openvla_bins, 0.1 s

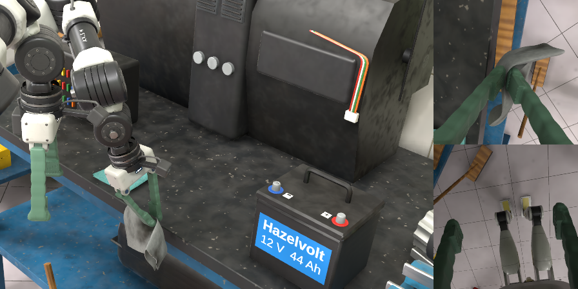R -292 80 1019, -9 88 47, 8 47 -88, 124. L -139 156 1275, 24 80 55, -65 56 -52, 2. Camera 1669, 9 -88 -46

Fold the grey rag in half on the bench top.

128 128 128 128 128 128 255 128 128 128 128 128 128 8
